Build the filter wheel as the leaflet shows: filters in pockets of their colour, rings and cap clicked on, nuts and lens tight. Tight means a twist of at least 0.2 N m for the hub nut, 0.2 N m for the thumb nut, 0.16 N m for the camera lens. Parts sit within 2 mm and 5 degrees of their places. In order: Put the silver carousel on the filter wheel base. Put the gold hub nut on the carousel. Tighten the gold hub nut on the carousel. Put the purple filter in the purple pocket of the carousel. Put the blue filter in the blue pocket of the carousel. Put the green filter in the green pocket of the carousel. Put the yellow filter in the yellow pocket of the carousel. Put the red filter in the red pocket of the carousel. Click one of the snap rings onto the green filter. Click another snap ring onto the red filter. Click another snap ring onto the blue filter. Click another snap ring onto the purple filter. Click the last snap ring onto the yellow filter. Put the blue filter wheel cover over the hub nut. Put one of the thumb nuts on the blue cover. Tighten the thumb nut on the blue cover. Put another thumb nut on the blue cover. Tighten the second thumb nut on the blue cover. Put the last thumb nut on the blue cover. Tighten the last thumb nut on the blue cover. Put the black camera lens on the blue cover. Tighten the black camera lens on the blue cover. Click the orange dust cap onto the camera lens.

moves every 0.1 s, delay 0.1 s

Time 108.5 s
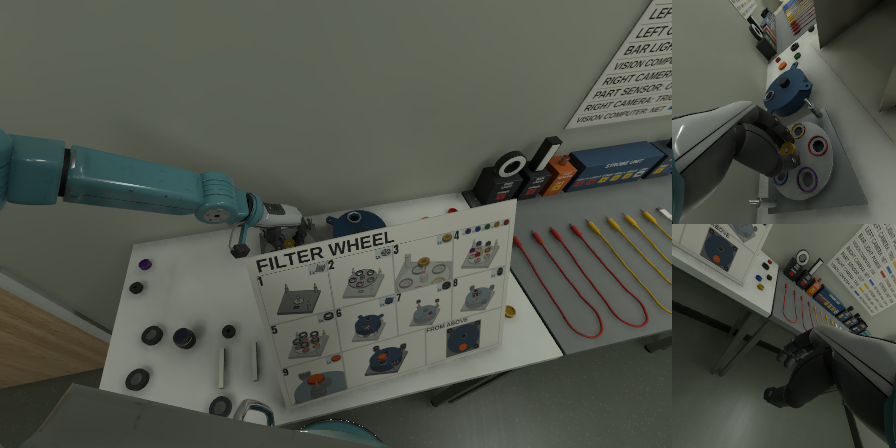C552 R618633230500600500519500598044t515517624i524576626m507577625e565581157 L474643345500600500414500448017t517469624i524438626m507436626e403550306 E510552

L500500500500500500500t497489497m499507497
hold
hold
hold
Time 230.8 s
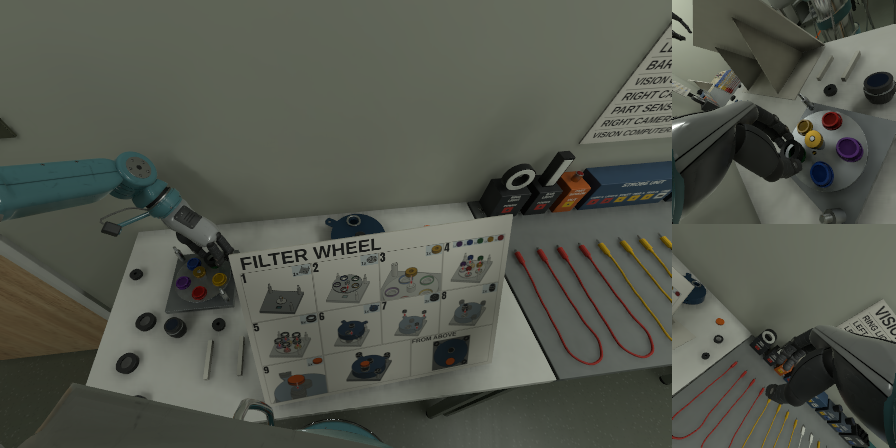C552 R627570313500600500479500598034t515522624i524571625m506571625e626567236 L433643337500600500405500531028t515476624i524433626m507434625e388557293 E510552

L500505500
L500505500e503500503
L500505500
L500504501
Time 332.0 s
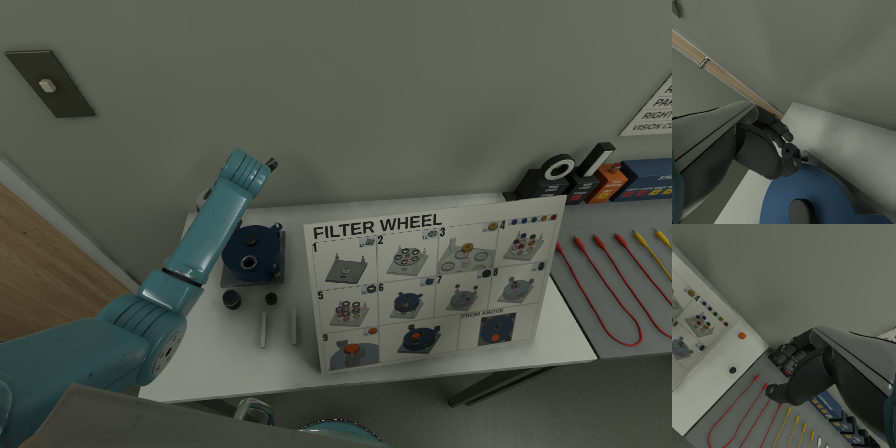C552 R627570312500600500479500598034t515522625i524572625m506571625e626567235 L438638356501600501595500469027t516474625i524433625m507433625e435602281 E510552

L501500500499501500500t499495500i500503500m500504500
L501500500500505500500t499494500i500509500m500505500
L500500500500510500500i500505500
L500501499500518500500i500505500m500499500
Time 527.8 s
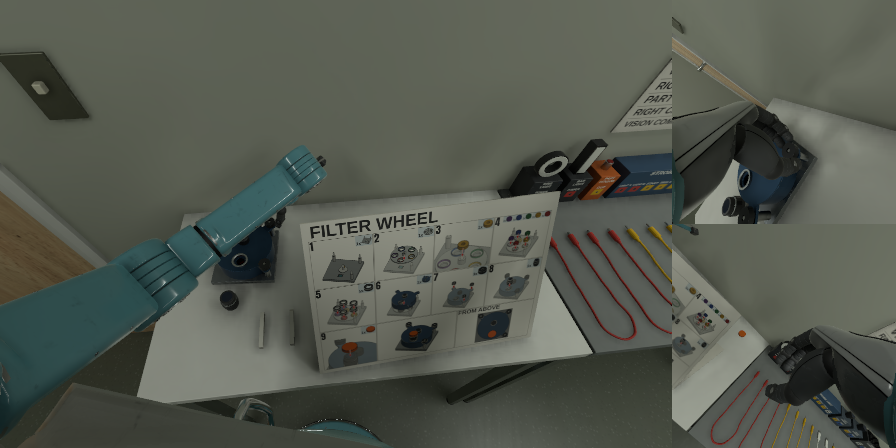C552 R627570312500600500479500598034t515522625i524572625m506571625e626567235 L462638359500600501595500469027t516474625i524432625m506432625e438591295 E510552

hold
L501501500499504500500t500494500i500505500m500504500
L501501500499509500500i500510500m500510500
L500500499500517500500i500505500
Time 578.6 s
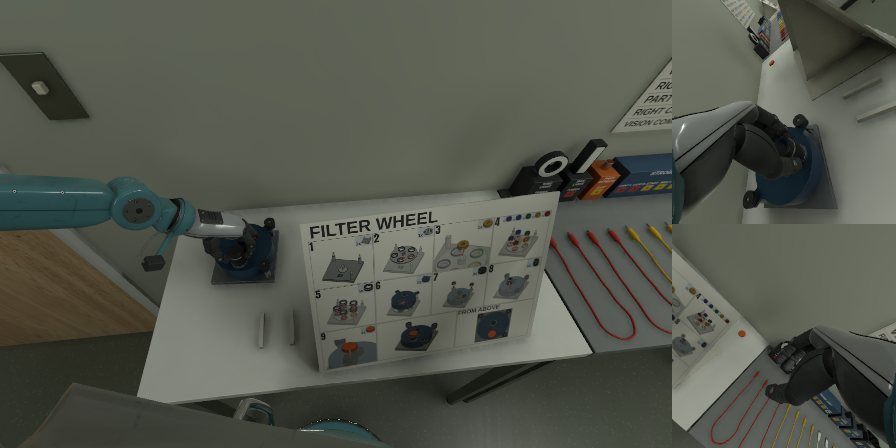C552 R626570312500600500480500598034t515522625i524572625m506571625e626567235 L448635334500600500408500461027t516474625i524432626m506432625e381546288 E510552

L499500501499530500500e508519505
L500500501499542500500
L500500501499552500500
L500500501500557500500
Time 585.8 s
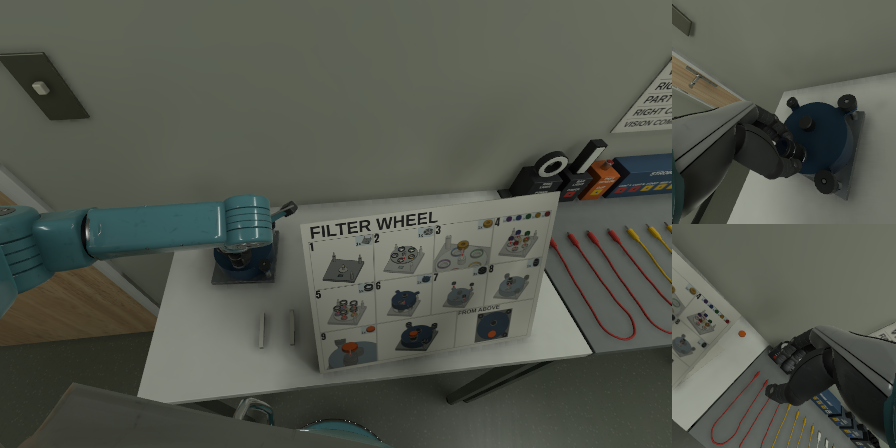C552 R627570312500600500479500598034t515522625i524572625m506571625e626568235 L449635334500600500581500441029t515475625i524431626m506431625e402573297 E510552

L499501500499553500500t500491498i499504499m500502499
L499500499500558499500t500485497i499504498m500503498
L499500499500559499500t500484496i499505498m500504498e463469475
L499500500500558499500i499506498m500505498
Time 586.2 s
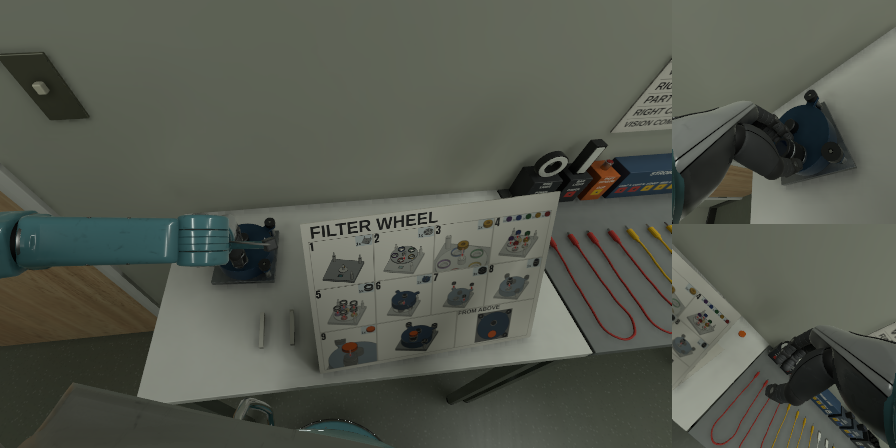C552 R627570312500600500479500598034t515522625i524572625m506571625e626567235 L449635334500600499524499403028t516475625i524433626m506432625e388564290 E510552

L499500500500556499500i499507498
L499499501500546499500t499487497
L499499501500535499500
L499499501500529499500e501482507
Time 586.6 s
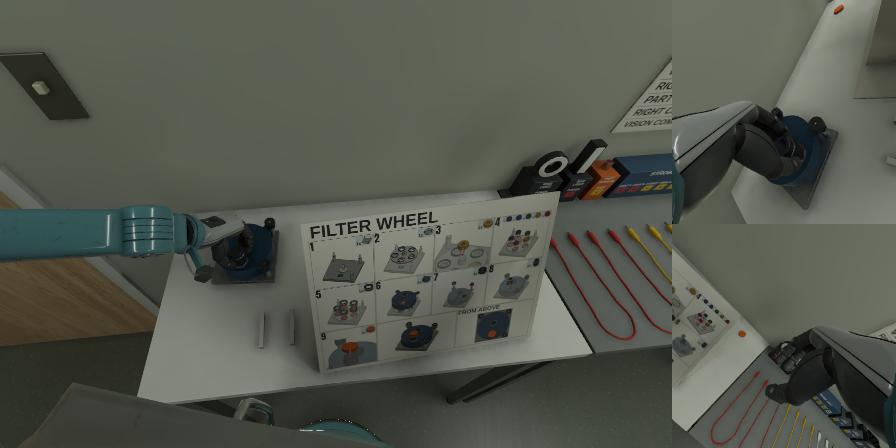C552 R627570312500600500479500598034t515522625i524572625m506571625e626567235 L449635334499600499448499415027t516473624i524432625m506432625e379554283 E510552

L500500501500527499500
L500499501500525500500
L499499501500523500500
L499499502500522500500
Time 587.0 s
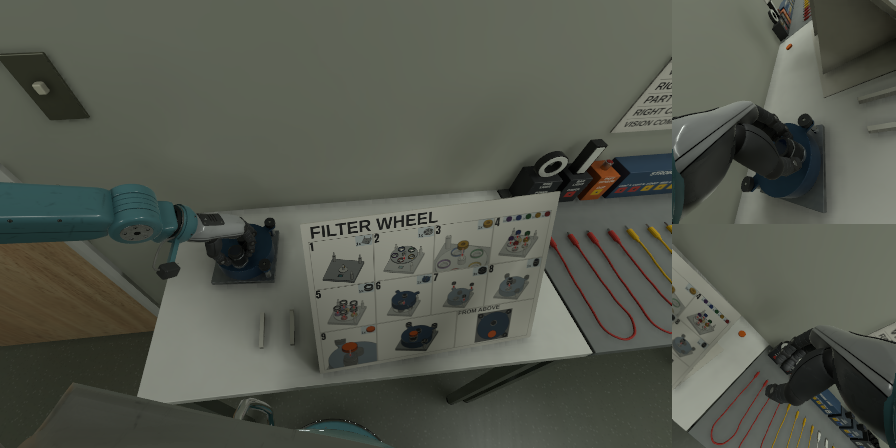C552 R627570312500600500480500598034t515522625i524572625m506571625e626567235 L449635334500600500418499442027t516474624i524432625m506432625e380547287 E510552

L499499502500521500500e503506503
L500499502500521500500t498488497
L500499502500523500500e503517500
L500499502500534500500e509522505
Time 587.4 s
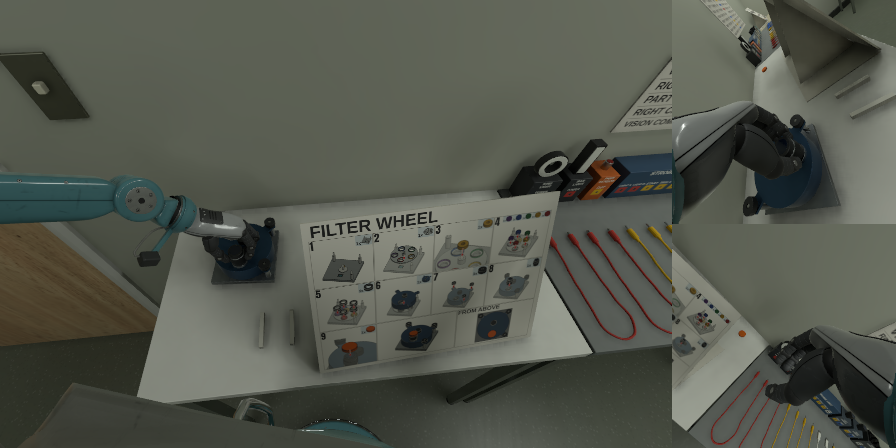C552 R626570312500600500479500598034t515522625i524572625m506571625e626567235 L448635334499600500405499470027t517473624i524432625m506432625e382547289 E510552

L500500501500547500500
L500500501500556499500
L500499501499559499500
L501499501499560500500e544507533
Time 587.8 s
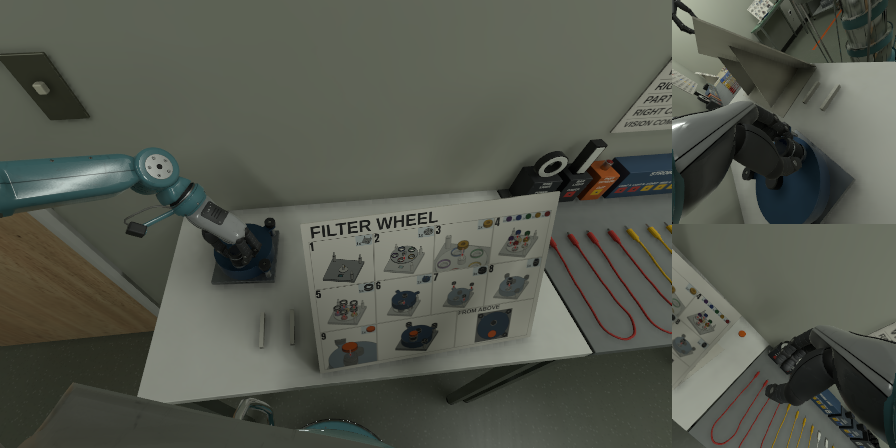C552 R627570312500600500480500598034t515522625i524572625m506571625e626567235 L448636334500600500405500533027t516473624i524432625m506432625e389555295 E510552

L501499501500560501500
L501499501500560501500
L501499500500560501500e542498522
L501499500500560501500e537492518
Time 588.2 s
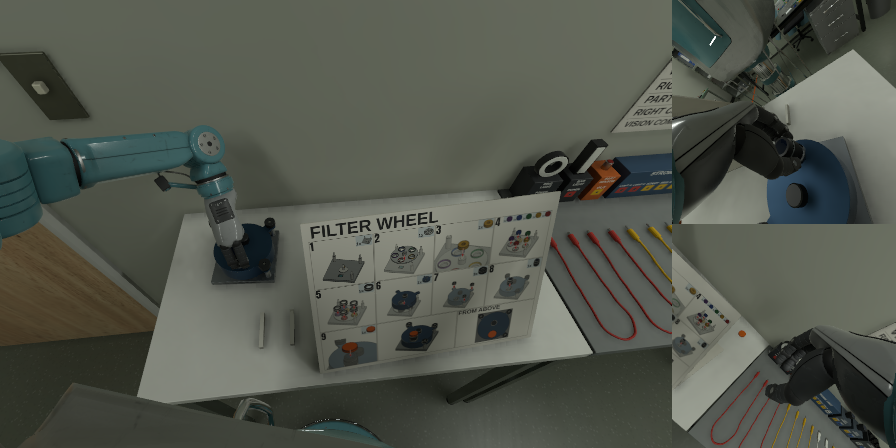C552 R626570312500600500480500598034t515522625i524572625m506571625e626567235 L448635334501600500465500594027t516473624i524432625m506431625e407558307 E510552

L501499500500561501500
L501499500500561501500e521491509
L501499500500559501500
L500499500500542501500
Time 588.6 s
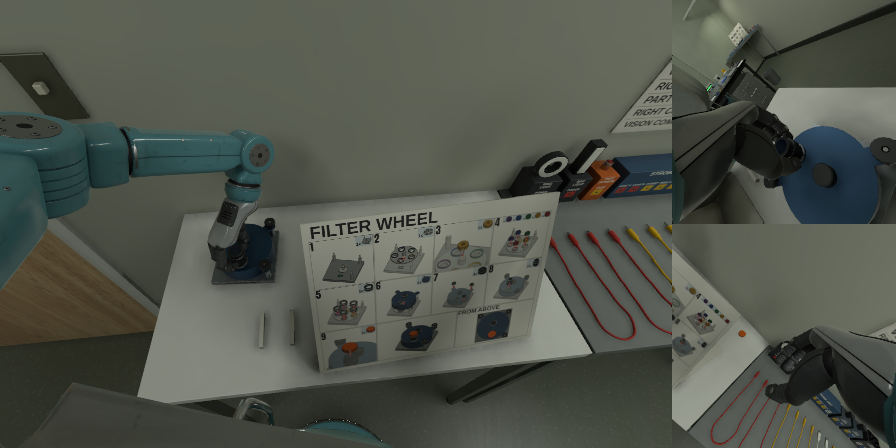C552 R627570312500600500479500598034t515522625i524572625m506571625e626567235 L449636334501600500550500587027t516473624i524432625m506431625e419555312 E510552

L500499499500519501500
L500499499500505501500
hold
Lt498489497
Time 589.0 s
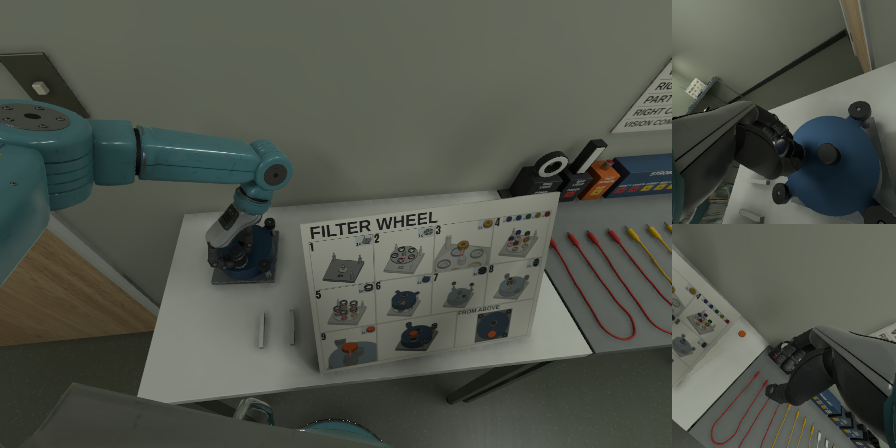C552 R627570312500600500479500598034t515522625i524572625m506571625e626567235 L449636334500600500579500562027t515474624i524432625m506431625e421553313 E510552

L500499500500499500500t499495499i500503499m500502499
L500499500500497500500t500501500i500499500m500499500
L500499500500490500500
L500499500500482500500t500502500i500498500m500498500
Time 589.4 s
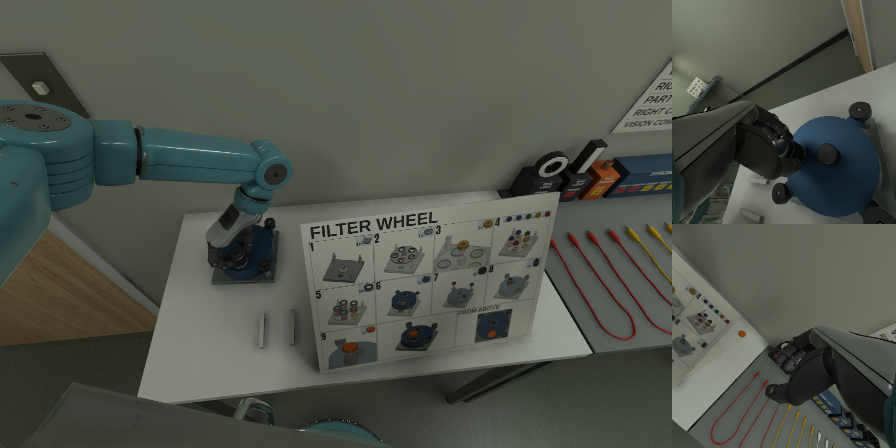C552 R627570312500600500479500598034t515522625i524572625m506571625e626568235 L449636334500600500578500563028t515475625i524432625m506431625e421553313 E510552

L500500500500469500500t500502500i500498500m500498500e498503499
L500500500500456500500t501504500i500496500m500496500
L500500500500448500500i500496500m500497500
L499500500500445500500t500503500i500498500m500499500
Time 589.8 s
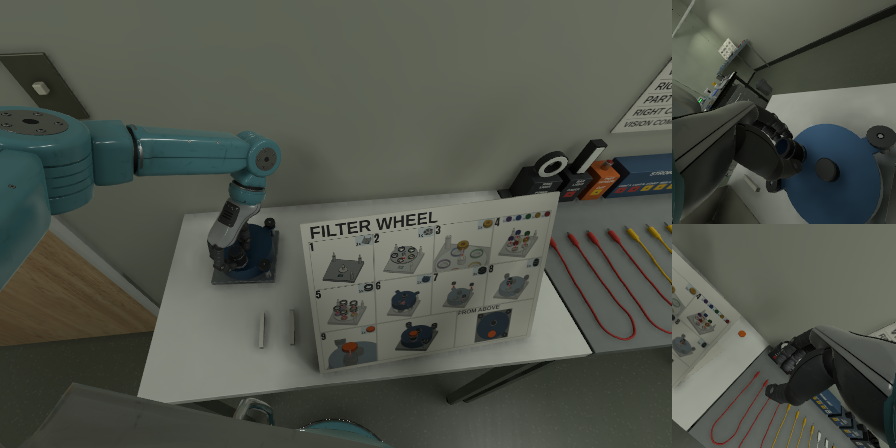C552 R627570312500600500479500598034t515522625i524572625m506571625e626568235 L449635334500600500543500590033t515477625i524429625m506428625e419555312 E510552

L499500500500445500500e472503488
L499500500500445500500
L500500500500445500500
L499501499500445500500e458496476
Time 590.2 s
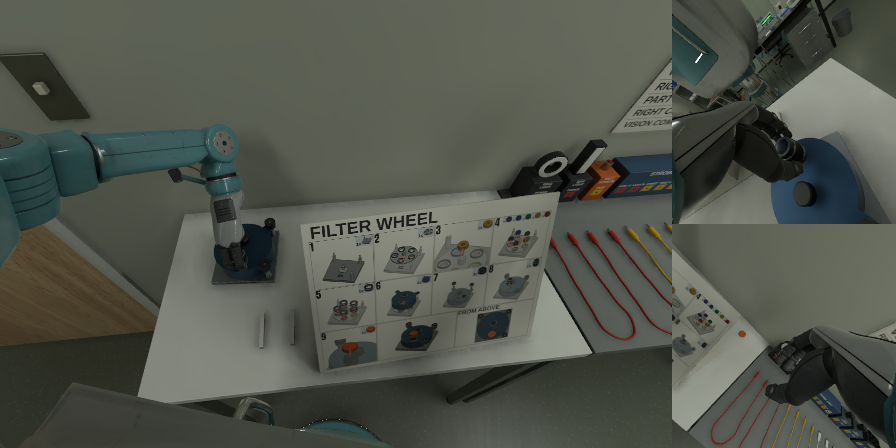C552 R627570312500600500479500598034t515522625i524572625m506571625e626568235 L449635334500600500463500593038t515480625i524427625m506427625e408557307 E510552

L499500500501445500500
L500500500501446500500
L500500499501446499500e464491469
L500500499501447500500
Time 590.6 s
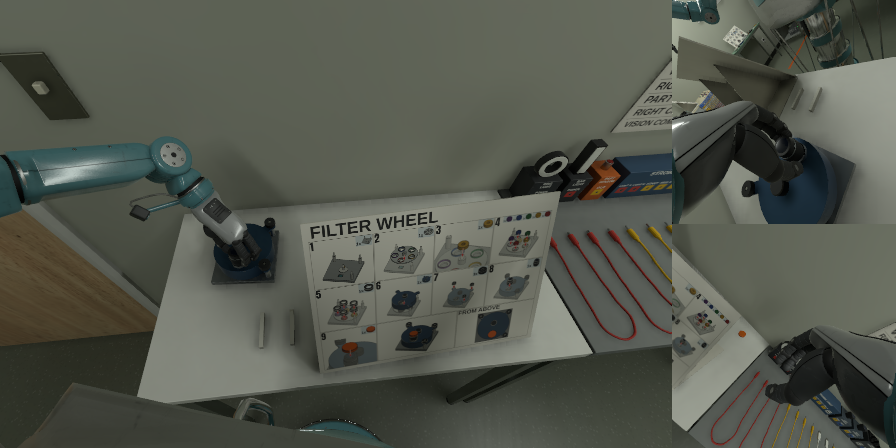C552 R627570312500600500479500598034t515522625i524572625m506571625e626567235 L448635334499600499407499537038t515480625i524427625m506427625e391555296 E510552

L500499499501456500500e479483481
L501499499501468499500
L501500499501476499500
L500500499500478499500
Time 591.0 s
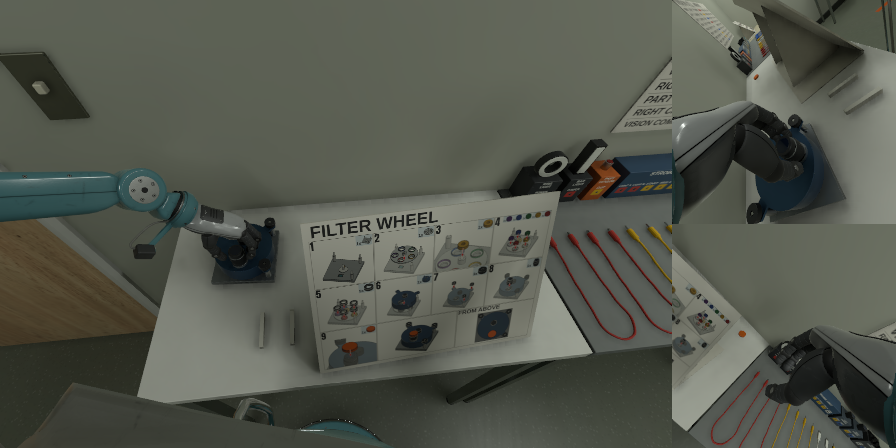C552 R627570312500600500479500598034t515522625i524572625m506571625e626567235 L448635334499600500404499473038t515480625i524427625m506427625e382549288 E510552

L500500499500478500500e497491498
L501500499500477500500
L502500499500476499500
L500500499500475500500
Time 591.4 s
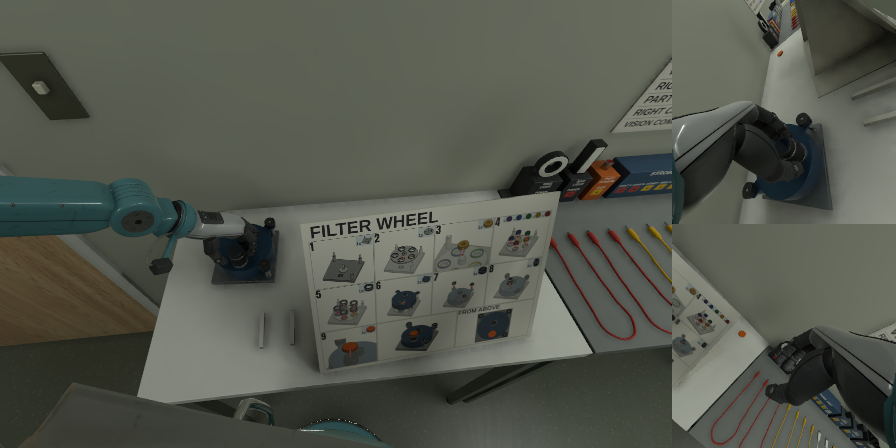C552 R627570312500600500480500598034t515522625i524572625m506571625e626567235 L448635334499600499417499444038t515480625i524427625m506427625e380547287 E510552

L500499500500475500500
L500500501501471500500
L500500501501461501500
L500500501501452500500e512519509
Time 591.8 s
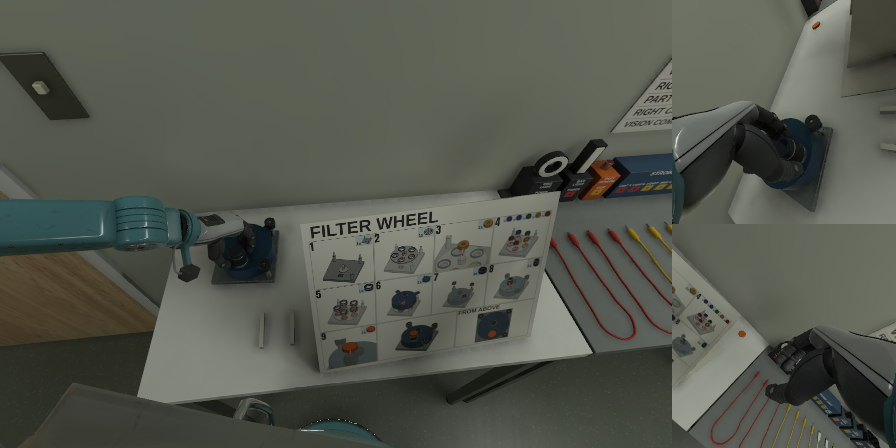C552 R627570312500600500479500598034t515522625i524572625m506571625e626567235 L448635334500600499445499417038t515480625i524427625m506427625e379553283 E510552

L501499501501447500500
L501500501501445500500
L501500500500444501500e535526526
L500501500500444501500
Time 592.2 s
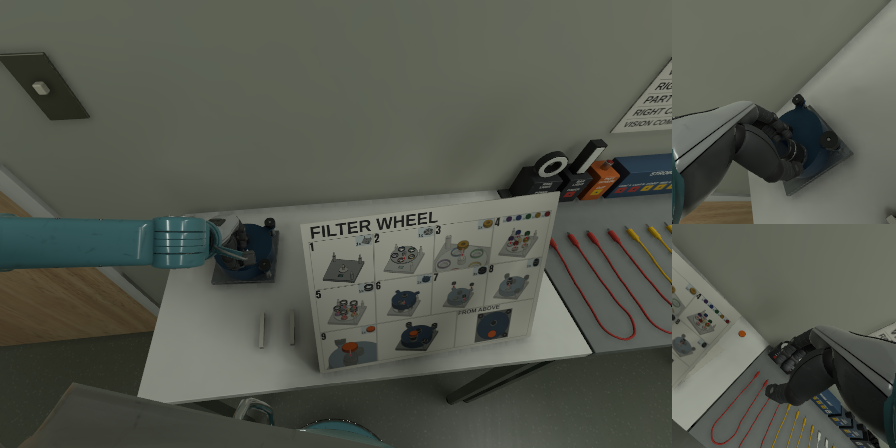C552 R627570312500600500480500598034t515522625i524572625m506571625e626567235 L449635334501600500517500401038t515480625i524427625m506427625e386562289 E510552

L501500500500445501500
L501501498499450501500e537521516
L501500498499470501500
hold
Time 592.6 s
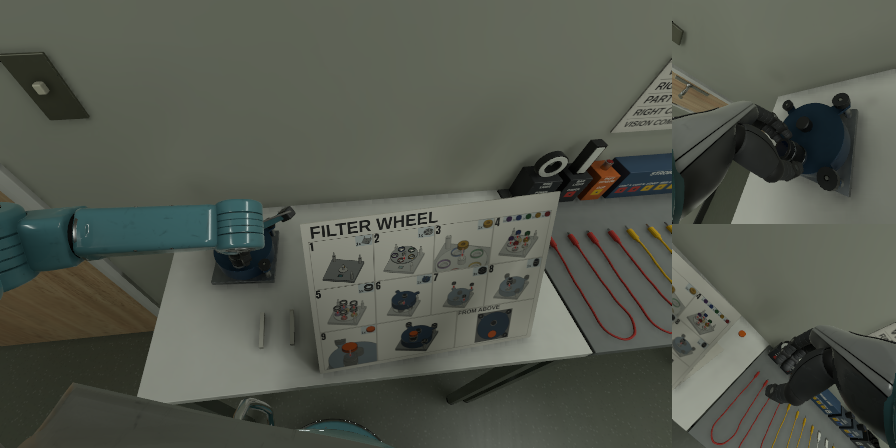C552 R626570312500600500479500598034t515522625i524572625m506571625e626567235 L449635334501600500582500443038t515480625i524427625m506427625e402572297 E510552

L500500500499499501500
hold
L500500500500500500500
L500501500
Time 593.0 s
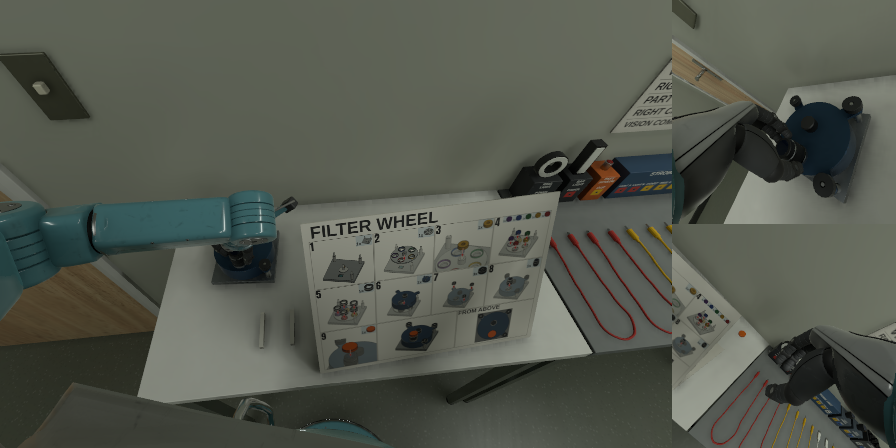C552 R627570312500600500479500598034t515522625i524572625m506571625e626567235 L449635334500600500587500450038t515480625i524427625m506427625e404573298 E510552

hold
L500500500500501500500t500495500i500504500m500503500
L500500500500504500500t500494500i500505500m500505500
L500500500500509500500t500494500i500505500
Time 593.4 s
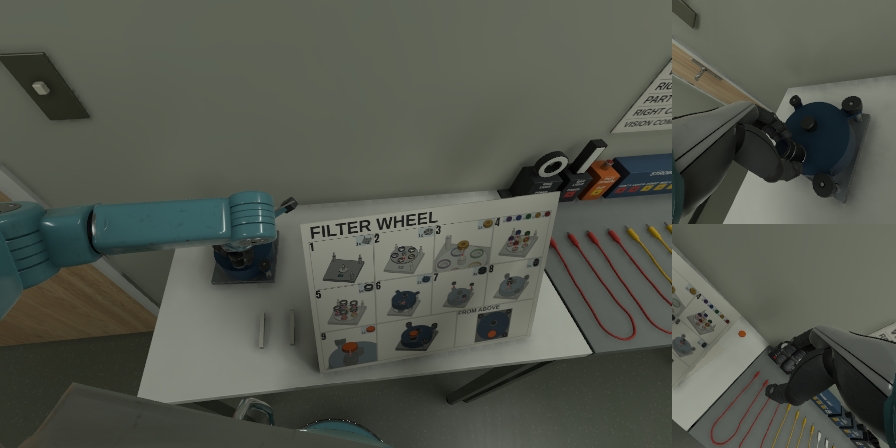C552 R627570312500600500479500598034t515522625i524572625m506571625e626568235 L449635334500600500587500450037t515479625i524428625m506428625e404573298 E510552

L500500500500517500500t500498500i500506500m500505500
L499500500500527500500t500500499i500506500m500502500
L499501500500541500500t500494498i499502499
L499501500499553500500t500489498i499502499m500503499e463474482
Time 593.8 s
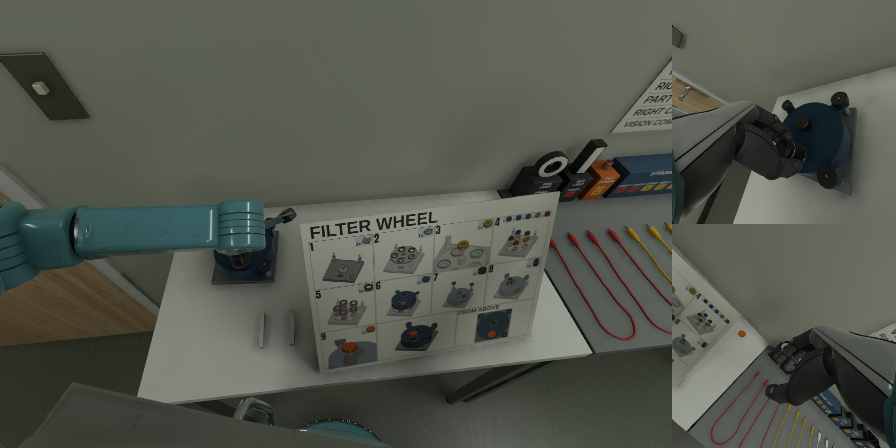C552 R627570312500600500479500598034t515522625i524572625m506571625e626568235 L449635334500600500572500430029t516477625i525433626m506432626e399571296 E510552

L499500499499559499500t500485497i499503498m500504498
L499500500500559499500
L499500500500556499500i499506499m500505498
L499500500500553499500t499488497e481475485
